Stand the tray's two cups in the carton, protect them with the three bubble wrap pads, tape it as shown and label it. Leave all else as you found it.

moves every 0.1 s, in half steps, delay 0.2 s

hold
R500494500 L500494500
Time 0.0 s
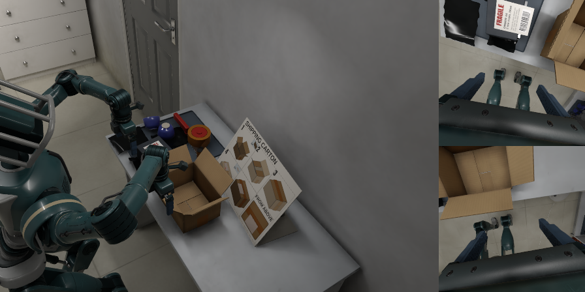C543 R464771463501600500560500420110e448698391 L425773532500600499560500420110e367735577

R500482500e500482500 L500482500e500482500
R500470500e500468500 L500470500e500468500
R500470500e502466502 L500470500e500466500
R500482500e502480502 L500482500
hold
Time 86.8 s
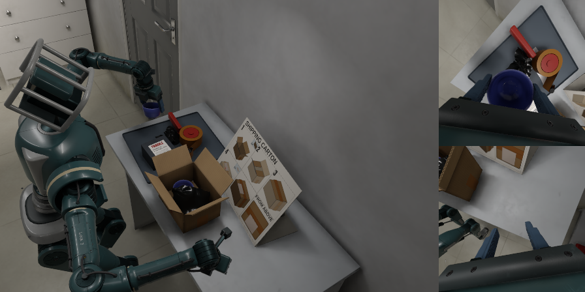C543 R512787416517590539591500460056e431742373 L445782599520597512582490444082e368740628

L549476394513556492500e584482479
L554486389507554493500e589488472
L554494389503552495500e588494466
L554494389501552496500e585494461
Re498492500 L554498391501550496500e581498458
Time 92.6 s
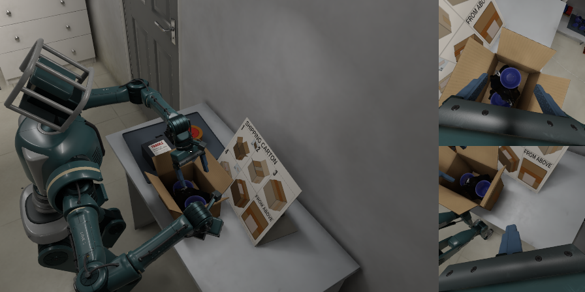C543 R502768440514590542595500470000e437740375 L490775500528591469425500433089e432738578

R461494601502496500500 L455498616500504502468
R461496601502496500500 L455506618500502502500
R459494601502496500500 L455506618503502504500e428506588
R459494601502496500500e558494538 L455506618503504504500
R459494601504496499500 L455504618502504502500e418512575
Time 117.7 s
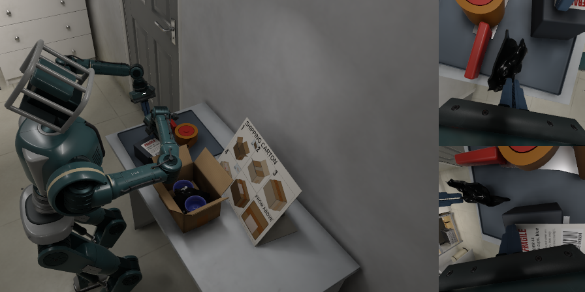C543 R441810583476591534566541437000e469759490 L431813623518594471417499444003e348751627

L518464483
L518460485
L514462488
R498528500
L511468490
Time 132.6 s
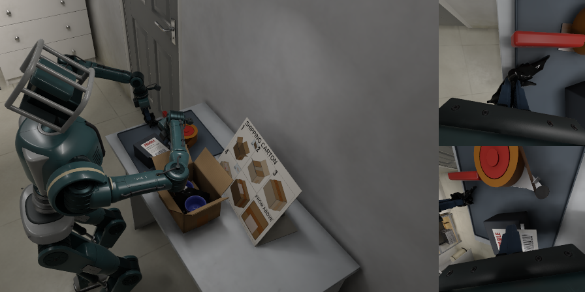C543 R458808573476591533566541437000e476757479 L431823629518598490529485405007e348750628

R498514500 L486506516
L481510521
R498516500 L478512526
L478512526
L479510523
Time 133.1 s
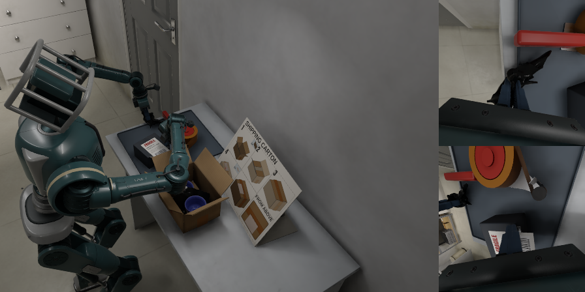C543 R458810573476591534566541437000e476758479 L430824631519598490529484406007e348750627

hold
hold
hold
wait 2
L498506525
L507504531
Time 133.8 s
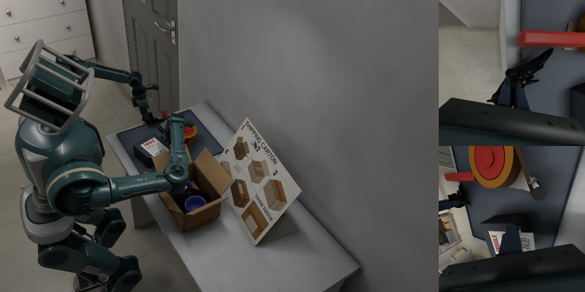C543 R458810573476591534566541437000e476759479 L429824631519598489529484406008e347750627

L513504532
L513504534
hold
L494502525
L481502519
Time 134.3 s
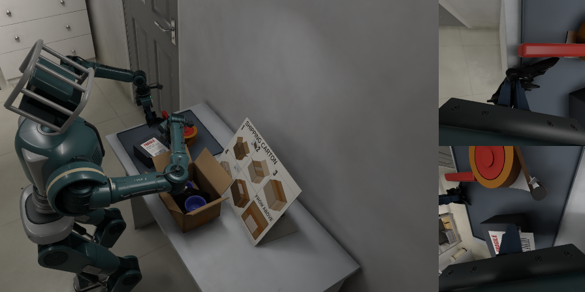C543 R458810573476591534566541437000e476759479 L433825634517598488529484406007e352751628

L472504512
L465504507
L460504506
L458506504
L458506504
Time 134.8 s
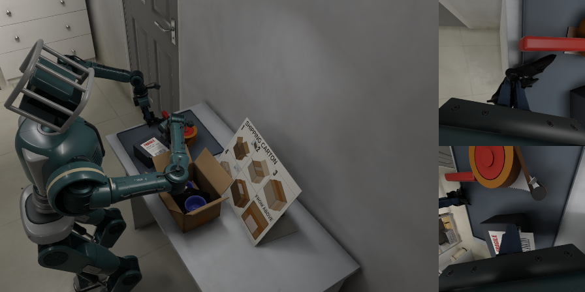C543 R458810573476591534566541437000e476759479 L429824633519598490529484406008e347750627

R506516497 L460506502
L460506502
L468506505
L477504510
hold
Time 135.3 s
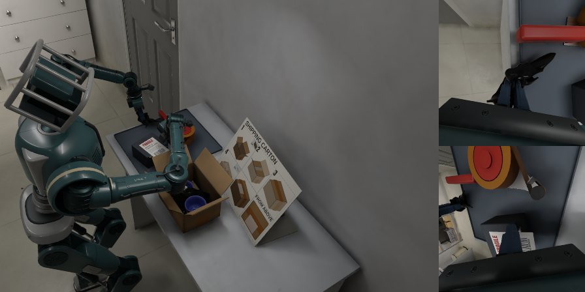C543 R456810574475590535565542437000e475759479 L422825631519598491529485406007e341748626

hold
L498496500
L509488493
L514480488
L518476485
L516472485
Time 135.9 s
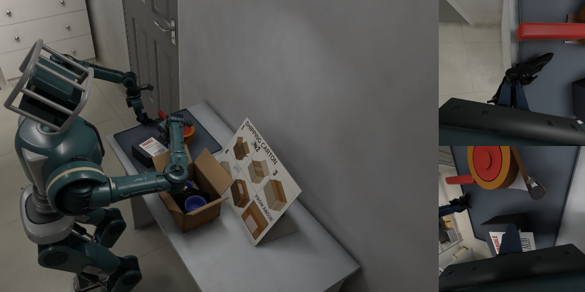C543 R456810574475590534565542437000e475759479 L423823630517598491529486405006e342748627

L514470488
L512466488
L513464490
L509470495
hold
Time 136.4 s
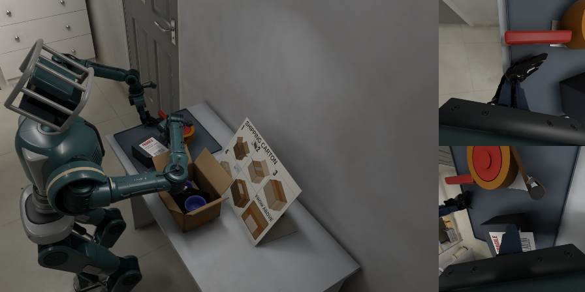C543 R456809573475590534565542437000e475759479 L427817626517598491529486405006e344748627

hold
hold
hold
hold
hold
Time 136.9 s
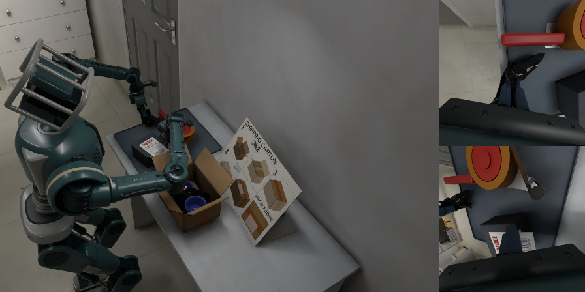C543 R456809573475591534565542437000e475759479 L427815626517598491529486405006e344748627

hold
hold
L493492507
L486494516
L483494523
L484494527
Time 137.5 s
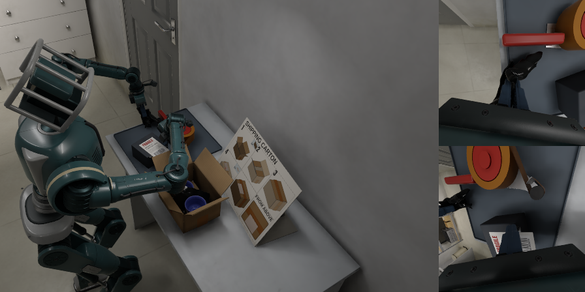C543 R456810573475590534565542437000e475759479 L426815627517598491529486405006e343747627

L480498527
L478500530
L476502532
L478506530
L481508533
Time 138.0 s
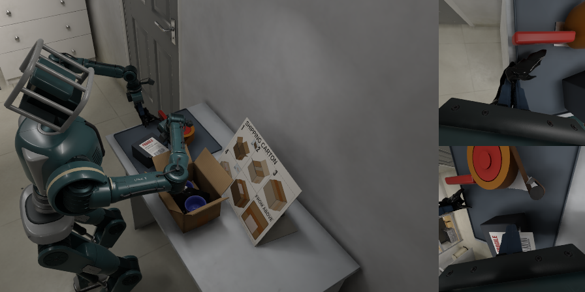C543 R456810573475590535565542437000e475759479 L423817631518598489528484405006e340747626

L481510535
L485512537
L489512536
L489508532
hold
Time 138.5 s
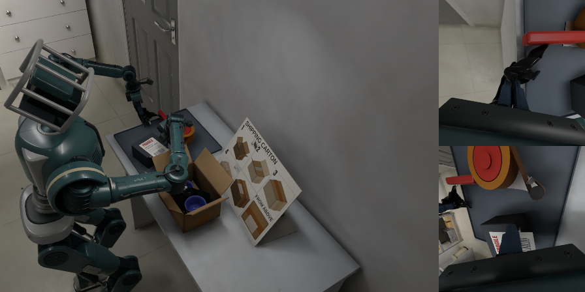C543 R456810573475590535565543437000e475759479 L422820636518598488528483405006e341747626

L489500520
hold
hold
hold
hold
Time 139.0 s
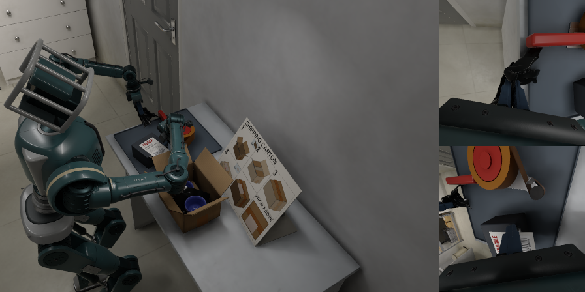C543 R456810573475590535565542437000e475759479 L421820637518598489528484405006e341747626

hold
L503502522
L516502526
L523500529
L525500531
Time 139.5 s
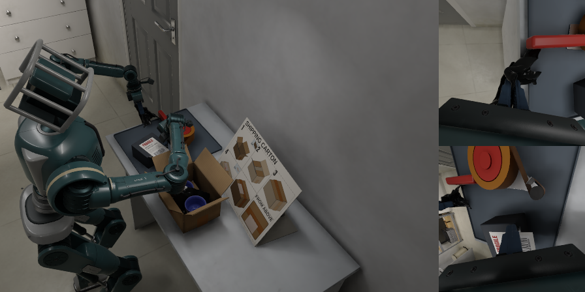C543 R456810573475590535565542437000e475759479 L424821638518598488528484405006e343748627

L527498530
L527496530e527498504
L516496526
hold
L497498519
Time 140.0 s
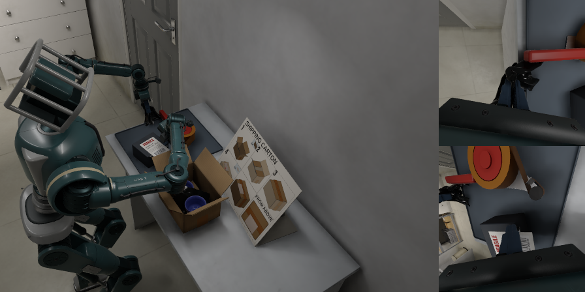C543 R457810574475590535565542437000e475759479 L431820641517598488528484405006e351750628

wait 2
L489508518
L481518519
L475526520
L472528518
L470528515
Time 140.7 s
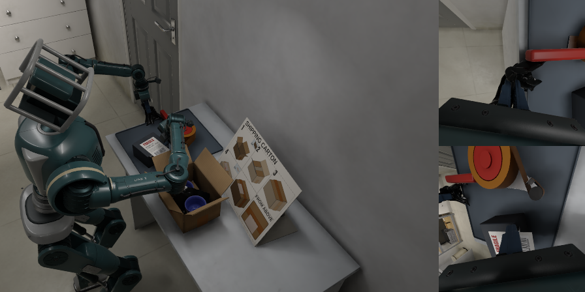C543 R457810574476590535565542437000e475759479 L429822641518598489528484405006e349750628

L466530513
L464530514
L462530514
L461522508
L454518503
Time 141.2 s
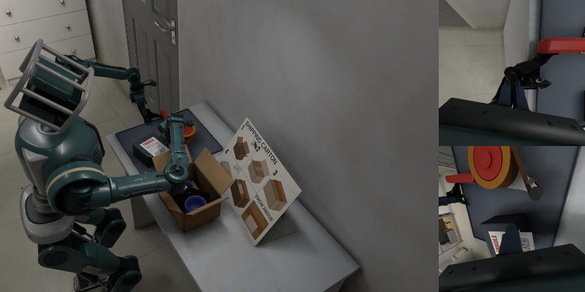C543 R457810574476590535565542437000e475759479 L424828642519598489528484405006e345750627

L452518501
L452518501
L462516504
hold
L475516510
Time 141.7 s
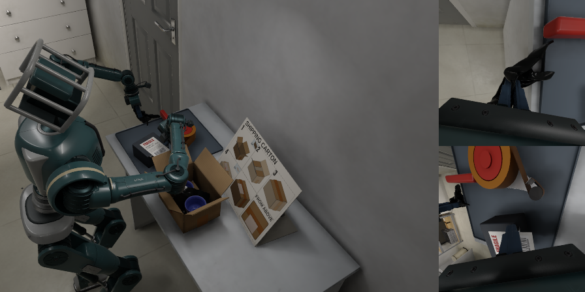C543 R457810574476590535565542437000e475759479 L418828640521597489528484406007e339748626

hold
hold
R503504495
R501494496
R500484500
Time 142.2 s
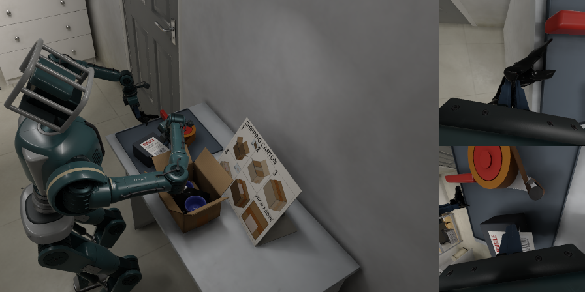C543 R457810573476591535566542437000e475759479 L417829640520597489528484405006e339748626

R497476505 L481512509
R497484505 L486514516
L491516524
L492516527
L490516530
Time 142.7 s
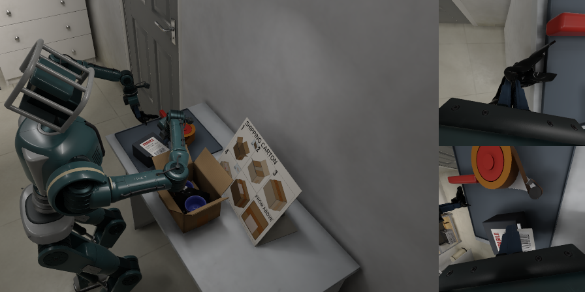C543 R457806573476591533566540436000e476757480 L417829641519598489528484405006e340748626

L488514528
L484514527
L478514530
L476514530
hold
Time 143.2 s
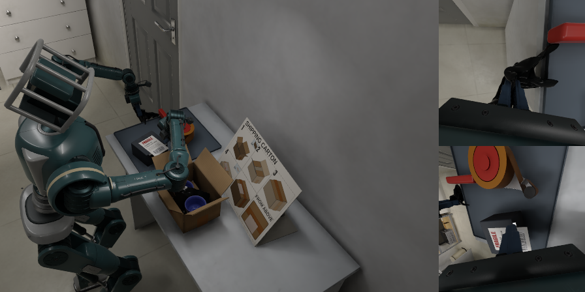C543 R457806573476591533566540436000e475756480 L417830646519598489528484405006e342749626

L484512515
hold
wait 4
R501502504
hold
hold
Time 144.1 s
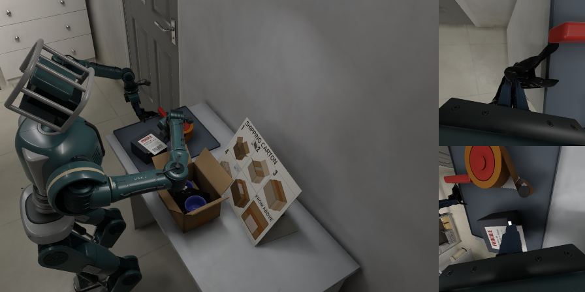C543 R457806574476591533566540436000e475757480 L416830648519598490528484405006e342749626

R498500500
hold
L485514510
L482520515
L480526517
L480530517
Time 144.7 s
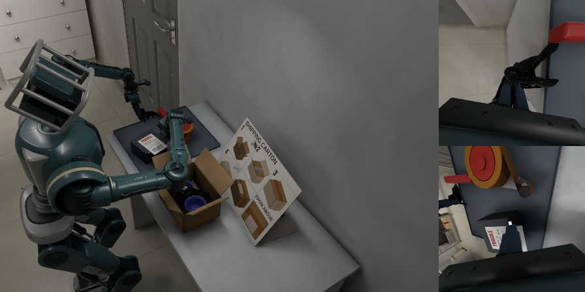C543 R457806574476591533566540436000e475757480 L416831648519598489528484405006e342749626

L484530513
L487530506
L487532506
L487534506
L485530506
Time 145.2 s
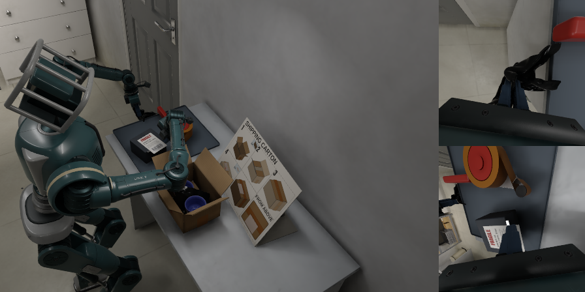C543 R457806574476591534566540436000e475757480 L416834649519598489528484405006e343751627

L483526509
hold
hold
hold
L483516509
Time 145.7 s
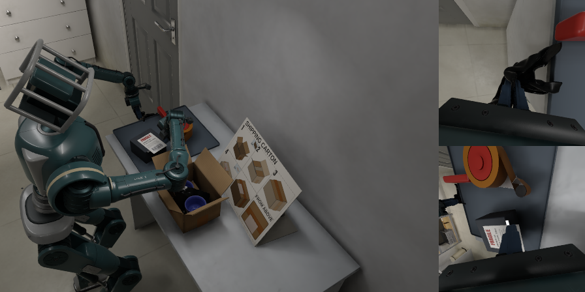C543 R457806574476591533566540436000e475757480 L417837648519597489528484405006e344751627

L483500509
L485480510
L487468508
L492464501
L497464494
L501462492
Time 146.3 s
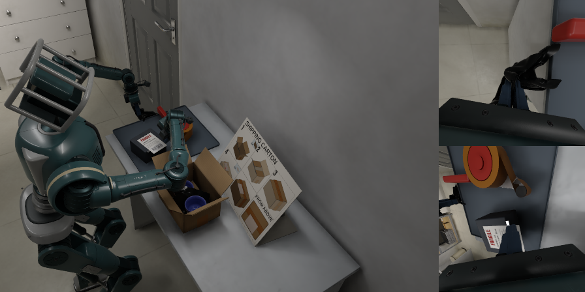C543 R457806574476591533566540436000e475757480 L415830650518598491529486405006e341749626

L504460487
L508460485
L509462482
L511464482
L513466478
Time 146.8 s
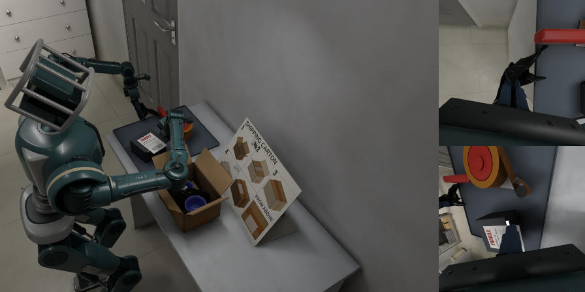C543 R457806574476591533566540436000e475757480 L417819647517598491529486405006e339746626

L516470471
L518472471
L518474473
L511482482
hold
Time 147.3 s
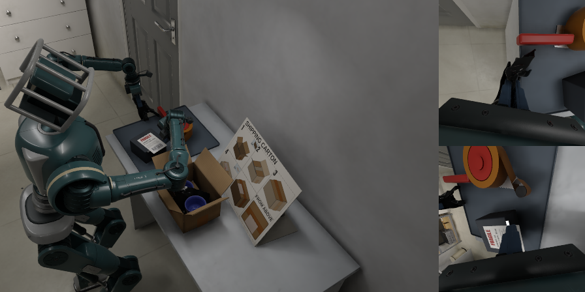C543 R457806574476591533566540436000e475757480 L421811640517598491529486405006e340746626

hold
hold
hold
hold
L495490507
L492484513
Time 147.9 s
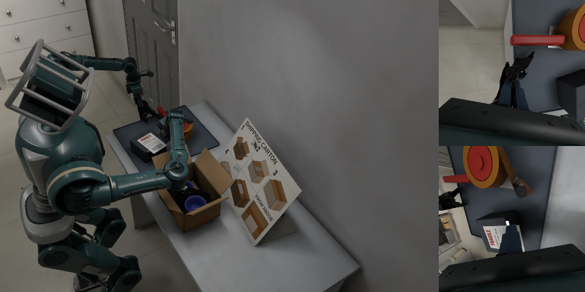C543 R457806574476591533566540436000e475757480 L422810638517598491529486405006e340746626

L491480518
L491476518
L492478513
L495484509
hold
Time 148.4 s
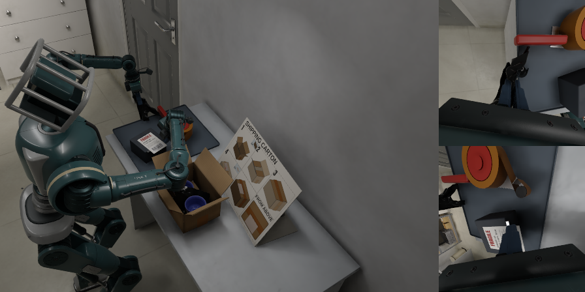C543 R457806574476591533566540436000e475757480 L420808641517598490529485405006e339745626

hold
hold
hold
hold
hold
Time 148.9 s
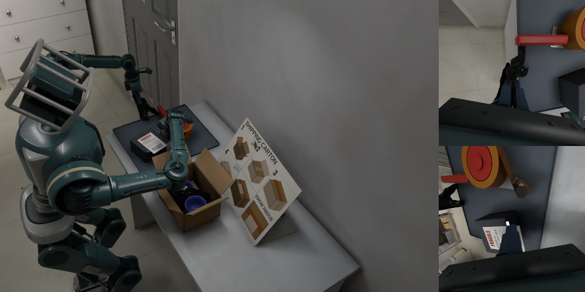C543 R457806574476591533566540436000e475757480 L420808641517598490529485405006e339745626

R487498520
R475500538
R473506538
R484514527
R492522513
R497524505
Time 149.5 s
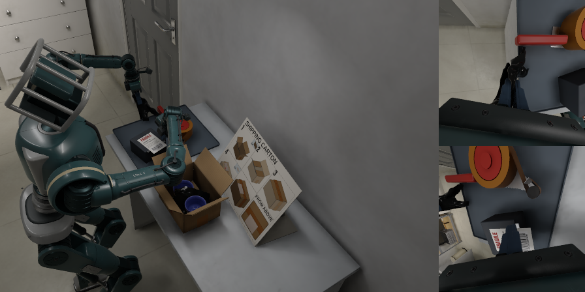C543 R453807581476591533566540436000e471757488 L420808641517598490529485405006e339745626

R500516498
L497486509
L492490517
L487492524
L486494528
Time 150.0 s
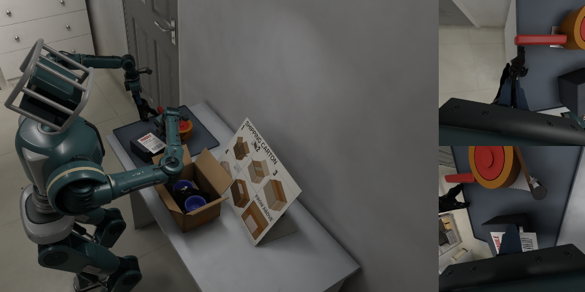C543 R452810582476591534566541437000e470759488 L420808641517598490529485405006e339745626

L486496530
L486498530
L487500532
L489504532
L489506532
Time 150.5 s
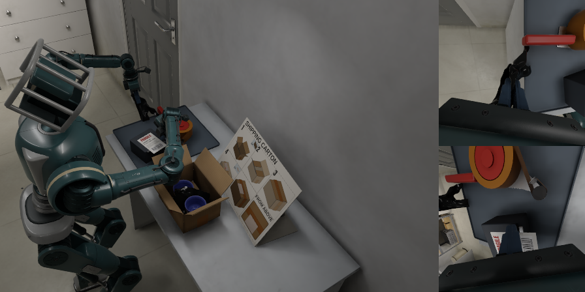C543 R452810582476591534566541437000e470759488 L417811646517598489528485405006e338745626

L487508532
L482510531
L478510528
L477512520
L484510517
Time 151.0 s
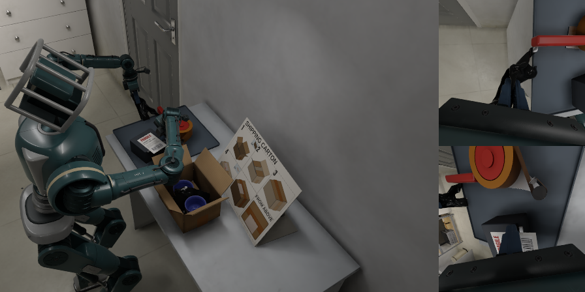C543 R452810582476591534566541437000e470759488 L415814652517598489529485405006e338746626

hold
hold
L491498509
hold
L495496505
L505486491
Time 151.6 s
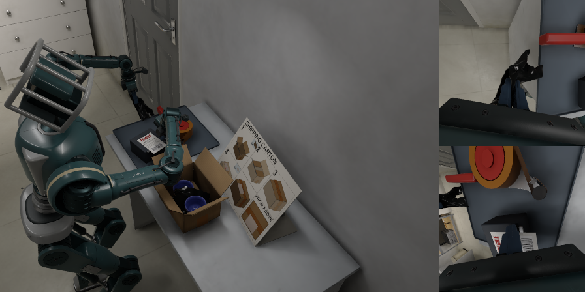C543 R452810582476591534566541437000e470759488 L413816653518598489528485405006e338746626

L515474476
L521470464
R500510498 L524472458
L524472458
L522472460
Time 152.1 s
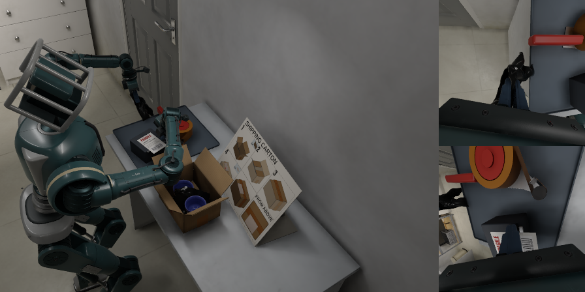C543 R452810582476591534566541437000e470759488 L417810646517598491529487405006e338745626

L523470462
L523468462
L521466463
L521460464
Re500502500 L520452471e510490502
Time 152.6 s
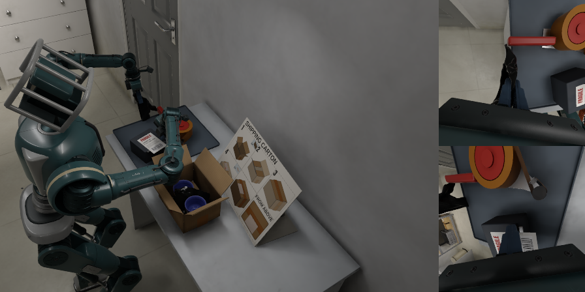C543 R452810582476591534566541437000e470759488 L423802635516598491529486405006e340745626

L516446475
L508446487
L503464495
hold
hold
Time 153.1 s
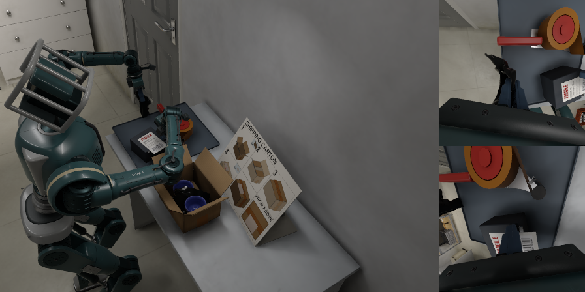C543 R453808581476591533566540436000e471757488 L426794630516598491529487405006e342744627

hold
hold
hold
hold
hold
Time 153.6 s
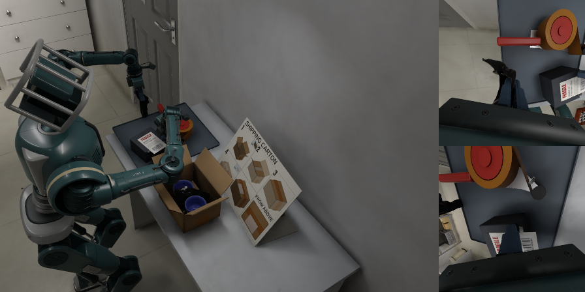C543 R453809581476592533566540436000e471758488 L426794630516598491529487405006e342744627

hold
hold
hold
hold
hold
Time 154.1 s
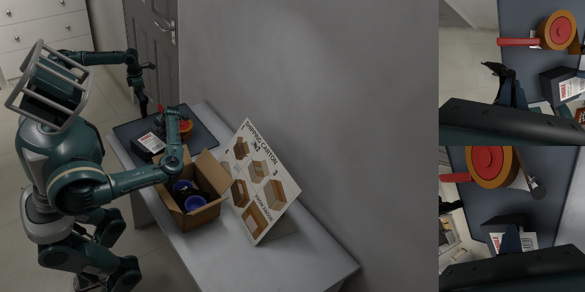C543 R453809581476591533566540436000e471758488 L426794630516598491529487405006e342744627

hold
hold
hold
hold
hold
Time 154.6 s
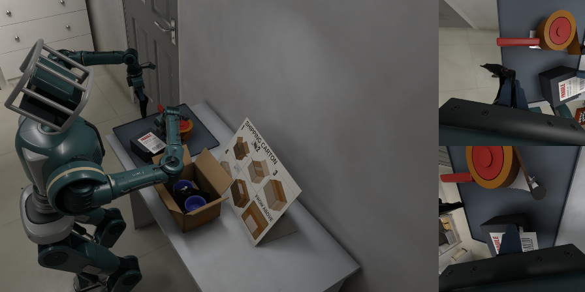C543 R453809582476591533566540436000e471758488 L426794630516598491529487405006e342744627

hold
hold
hold
hold
L490492516493500497500
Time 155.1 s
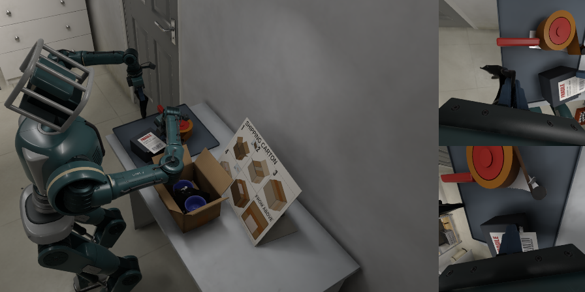C543 R453809582476591533566540436000e471758488 L426794630516598491529487405006e342744627

L480494531489500496500
L475496538487500496500
L475496536487500496500
L477498536485500496500
L477502536485500496500
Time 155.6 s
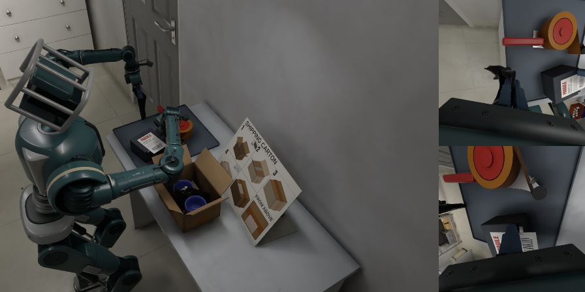C543 R452809582476591533566541436000e471758488 L421795637519597483528478407006e339744626

L475504538483500494500
L475506536481498495500
L475508536481498495500
L475512536481500495500
L473514536483500494500
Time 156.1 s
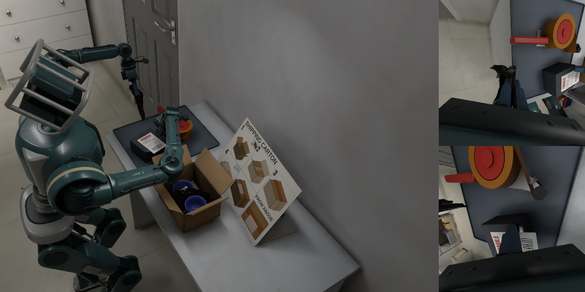C543 R452810582476591534566541437000e470758488 L416799646524591467527461412006e338744626

L473516536483498496500
L473520536483498496500
L475524536483500496500
L475526534484500498500
L475530532482500499500
